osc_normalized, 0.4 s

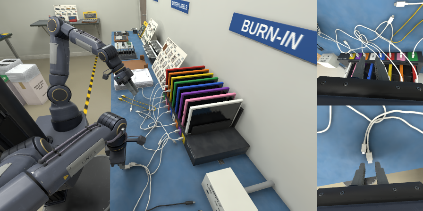R 372 -253 48, 0 0 -100, -13 -99 0, 22. L 472 55 174, 46 -38 -80, 42 89 -18, 22. Base. Camera 432 -585 607, 20 74 -64, 97 -24 1

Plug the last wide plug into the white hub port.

[-0.008, -0.002, -0.155, 0.008, -0.004, 0.085, 0.59, 0.000, 0.000, 0.000, 0.000, 0.000, 0.000, 0.60, 0.000, 0.000, 0.000]
